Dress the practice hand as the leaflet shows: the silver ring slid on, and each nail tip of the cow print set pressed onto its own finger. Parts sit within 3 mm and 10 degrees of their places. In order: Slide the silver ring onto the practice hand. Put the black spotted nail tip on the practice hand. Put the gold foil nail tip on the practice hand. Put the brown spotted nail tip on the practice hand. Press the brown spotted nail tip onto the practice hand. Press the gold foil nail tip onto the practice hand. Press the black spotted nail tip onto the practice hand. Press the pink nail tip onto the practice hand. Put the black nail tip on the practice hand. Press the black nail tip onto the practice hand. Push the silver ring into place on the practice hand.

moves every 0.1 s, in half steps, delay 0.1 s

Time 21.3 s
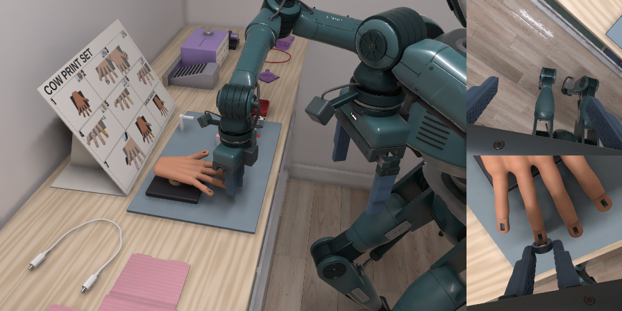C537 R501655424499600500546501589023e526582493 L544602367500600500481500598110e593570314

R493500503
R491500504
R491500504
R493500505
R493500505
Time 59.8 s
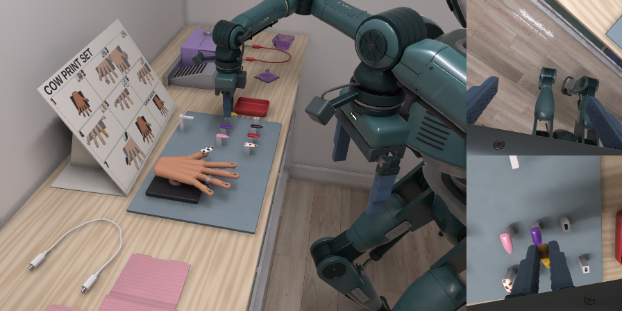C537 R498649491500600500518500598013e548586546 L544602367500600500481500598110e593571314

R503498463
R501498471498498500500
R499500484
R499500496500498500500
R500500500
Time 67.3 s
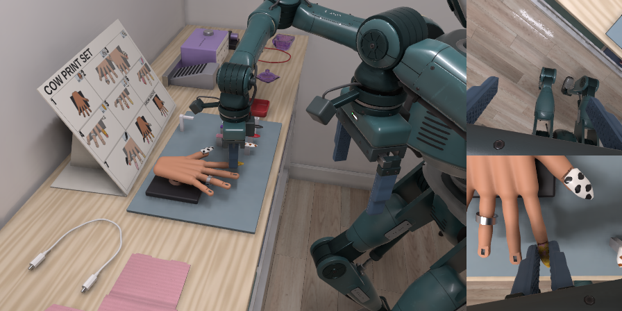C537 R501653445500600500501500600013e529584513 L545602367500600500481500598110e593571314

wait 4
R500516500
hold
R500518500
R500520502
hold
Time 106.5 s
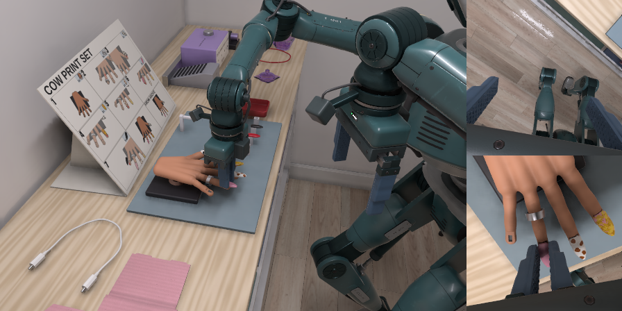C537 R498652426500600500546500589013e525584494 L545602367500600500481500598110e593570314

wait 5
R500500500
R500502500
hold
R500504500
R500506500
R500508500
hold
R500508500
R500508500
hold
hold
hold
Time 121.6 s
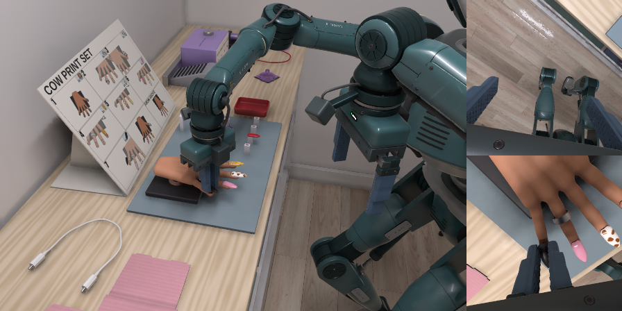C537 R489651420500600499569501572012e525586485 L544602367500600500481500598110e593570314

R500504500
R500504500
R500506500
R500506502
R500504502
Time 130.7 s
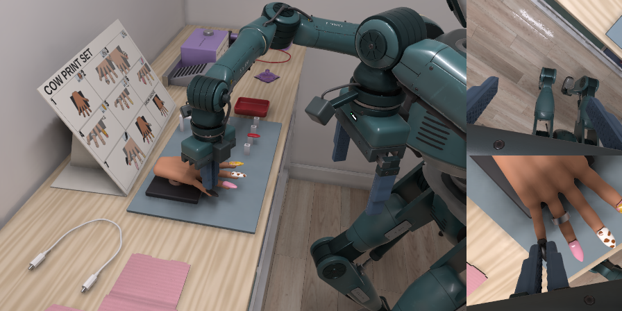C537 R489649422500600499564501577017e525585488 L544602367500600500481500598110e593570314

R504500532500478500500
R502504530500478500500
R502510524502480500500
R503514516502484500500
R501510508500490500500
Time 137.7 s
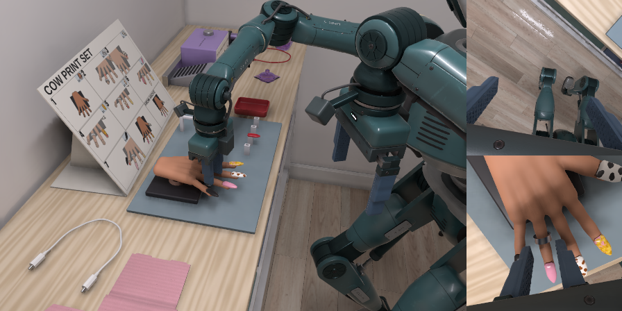C537 R490651429502600505546494589029e525586491 L544602367500600500481500598110e593570314

hold
hold
R500500498506500497495
R500500498509500494500
R500502498509500494500
R500502500509500494500
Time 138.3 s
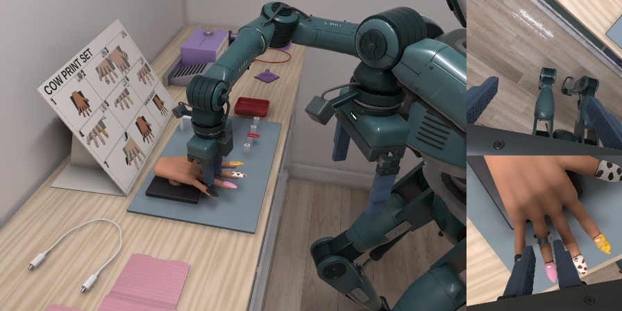C537 R490651429505599510546489588024e525587487 L544602367500600500481500598110e593570314

R500502500509500496500
R500502498507500497500
hold
hold
hold
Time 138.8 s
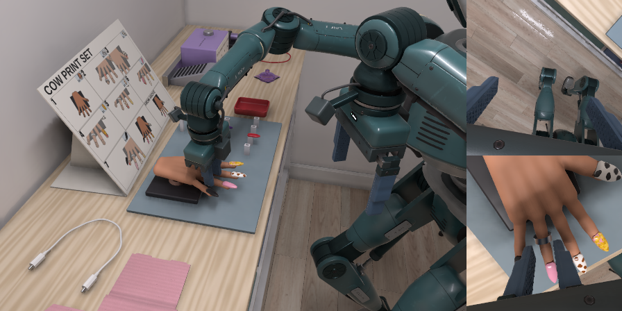C537 R490652429508598515545483588024e525587483 L544602367500600500481500598110e593570314

hold
R502502502
R502504502
R500506502
R500506502
R500506502
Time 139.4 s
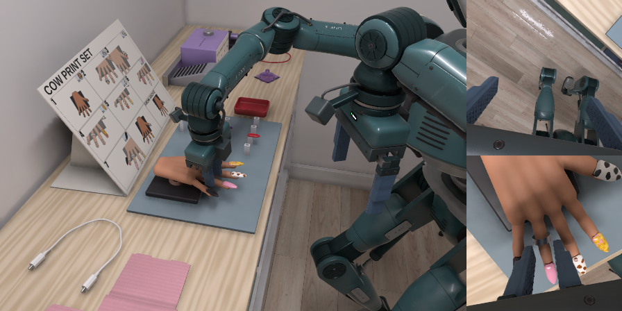C537 R490652429508599515545483588024e525588484 L544602367500600500481500598110e593570314

R500506500
R500506500
R500506500
hold
R500504502
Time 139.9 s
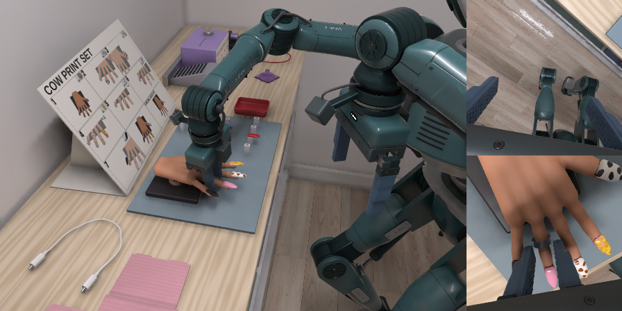C537 R491654429508599515545483588024e525588484 L544602367500600500481500598110e593570314

hold
R500500500
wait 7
R500502500
hold
hold
R500502500500500500496
hold
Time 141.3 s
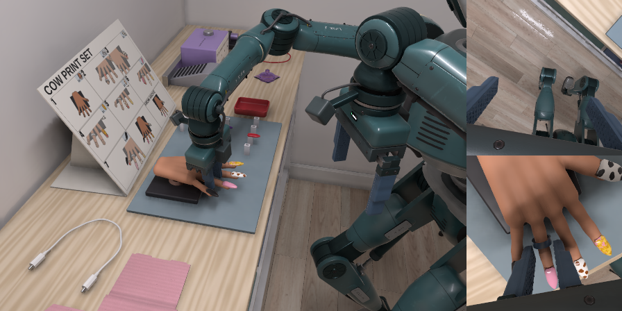C537 R491654429508598515545483588023e525588484 L545602367500600500481500598110e593570314

hold
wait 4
R500500500
hold
R500498500
hold
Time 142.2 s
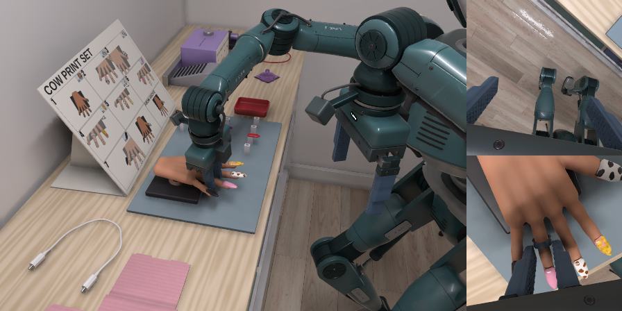C537 R491654429508598515545483588022e525588484 L544602367500600500481500598110e593570314

R500498500
hold
hold
hold
hold
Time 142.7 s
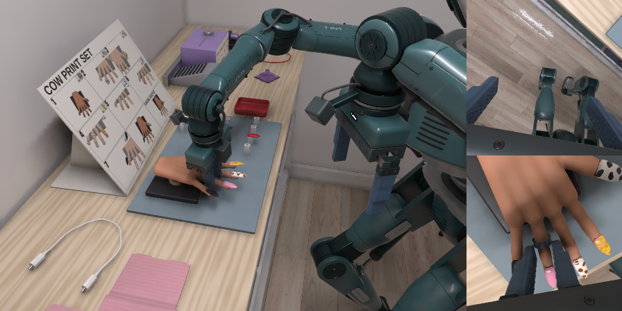C537 R491654429508599515545483588021e525588484 L544602367500600500481500598110e593570314

hold
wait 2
R500500500500500500503
hold
hold
R500498500
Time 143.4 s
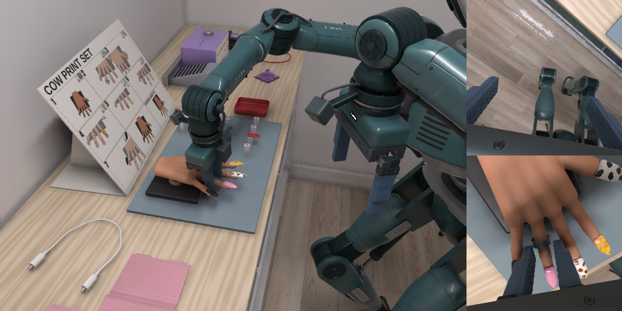C537 R491654429508599515545483588024e525588484 L544602367500600500481500598110e593570314

R500494500
R500492498
R500490498
R500486498
R498482498
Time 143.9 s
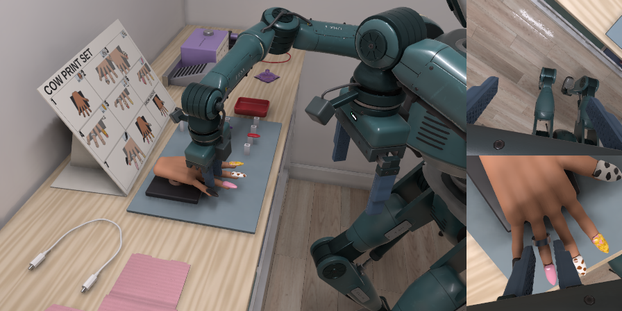C537 R491652429508599515545483588024e525587484 L544602367500600500481500598110e593570314

R497480496
R499476496
R499474496
R499480496
R498490498
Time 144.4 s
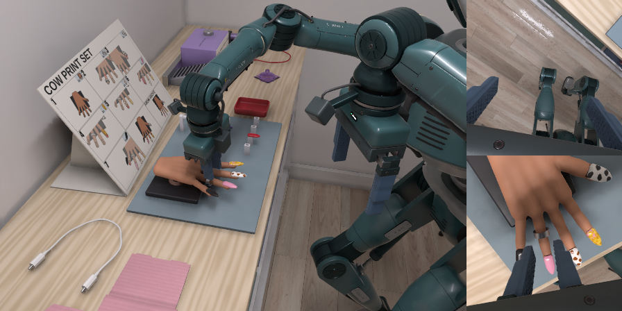C537 R490646428508599515545483588024e526585483 L545602367500600500481500598110e593570314

R498498500
hold
hold
R500486500498498500540
R500472498496496503540
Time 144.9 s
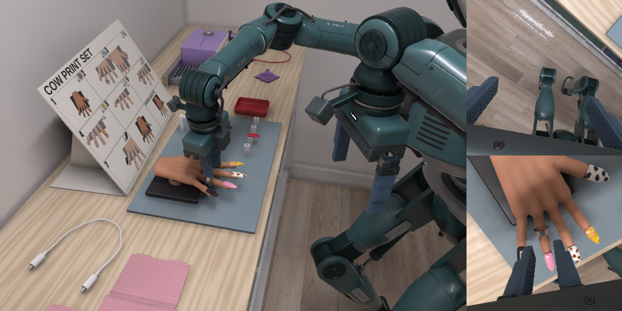C537 R490644428508599515545483588029e526584483 L544602367500600500481500598110e593570314

R504462499494496503540
R509460502494496503540
R514456510494494503540
R521456516494494501540
R528460521492494501540
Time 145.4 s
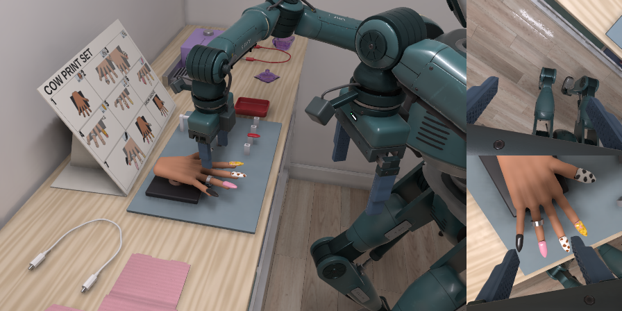C537 R493633430504599510541489591074e527578490 L544602367500600500481500598110e593570314

R533468526493494503536
R536474528493494503500
R538480529492494501500
R536486530494494501500
R534490528494496501500e513488548
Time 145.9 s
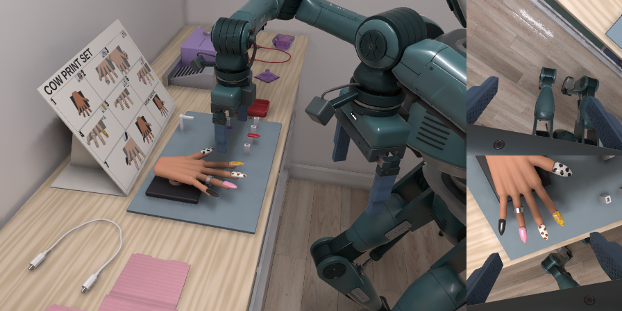C537 R503626438501600503536497593110e530574505 L544602367500600500481500598110e593570314

R529492523494496501500
R524496518496496501500
R514498510
hold
hold
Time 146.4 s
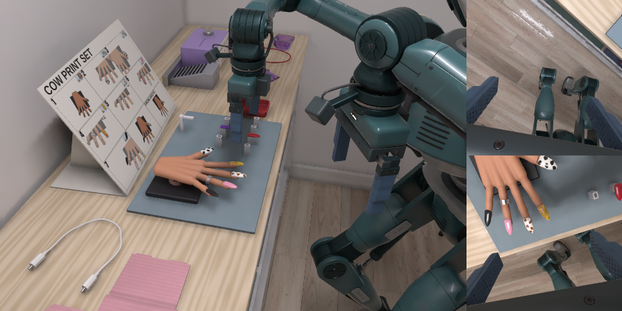C537 R508625441500600500533500594110e532573512 L544602367500600500481500598110e593570314

hold
hold
hold
hold
hold
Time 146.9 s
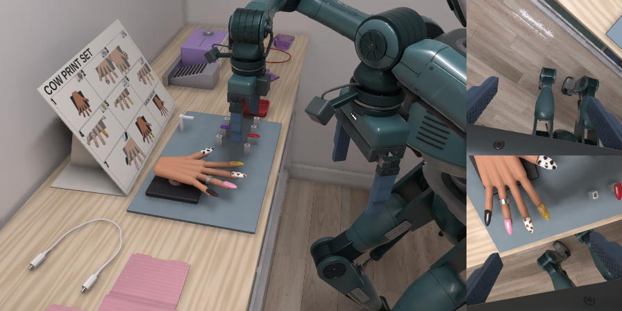C537 R508625441500600500534500594110e532573512 L544602367500600500481500598110e593570314

hold
hold
hold
hold
hold
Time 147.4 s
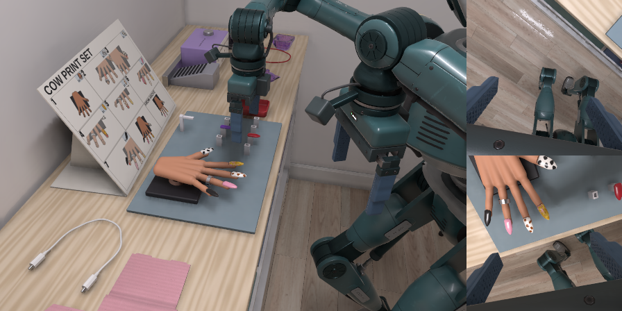C537 R508625441500600500534500594110e532573512 L544602367500600500481500598110e593570314

done
